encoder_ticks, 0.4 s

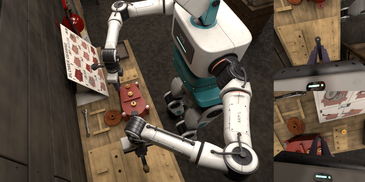R joints 84 21 -88 92 -96 90 -90, 462 -58 917, 0 0 -100, -33 -94 0, 14. L joints 107 63 -109 106 94 -87 -47, 440 337 968, 0 5 -100, -100 -1 0, 17. Torso joints 388. Base. Camera 459 559 1824, -8 -52 -85, -96 27 -7
2999,2291,1043,3098,953,3066,1026,14,3266,2760,810,3254,3121,1062,1508,17,388,0,0,2048

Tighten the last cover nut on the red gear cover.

2991,2288,1053,3095,946,3076,1641,0,3266,2760,810,3255,3121,1062,1509,0,388,0,0,2048
